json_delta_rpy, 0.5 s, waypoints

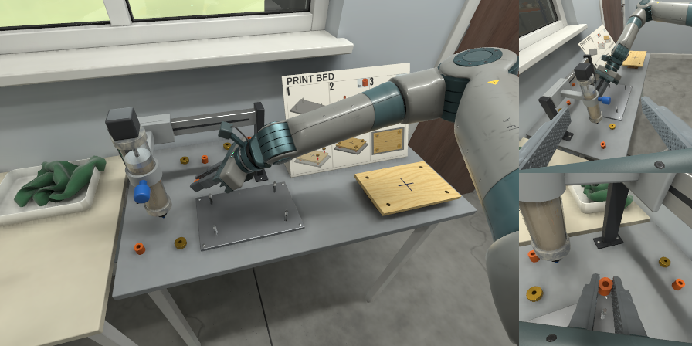R 615 22 97, 37 67 -64, 88 -48 1, 20. L 402 311 391, 37 -82 -44, -91 -41 0, 110. Base. Head -14 44. Camera 134 -18 574, 70 -17 -70, -24 -97 0

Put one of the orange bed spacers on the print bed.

{"right": {"position": {"x": -5.4, "y": -23.2, "z": 8.1}, "rotation": {"roll": 0.0, "pitch": 0.5, "yaw": -0.8}, "grip": 0.00}, "left": {"position": {"x": 0.0, "y": 0.1, "z": -0.1}, "rotation": {"roll": 0.1, "pitch": 0.0, "yaw": 0.0}}}
